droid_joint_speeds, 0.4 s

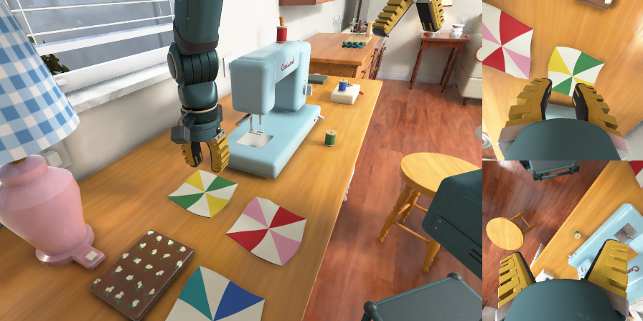R joints -28 30 4 107 -23 56 47, 465 21 314, 0 0 -100, 0 100 0, 87. L joints 36 33 -2 107 -30 32 -53, 440 466 108, -1 0 -100, 65 76 -1, 34. Torso joints 116. Camera -21 513 402, 81 -21 -54, -28 -96 -4

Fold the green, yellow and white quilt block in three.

[0.00, 0.00, 0.00, 0.00, 0.00, 0.00, 0.00, 0.00, 0.04, 0.10, 0.02, -0.09, -0.02, -0.01, -0.09, 0.63, 0.000]
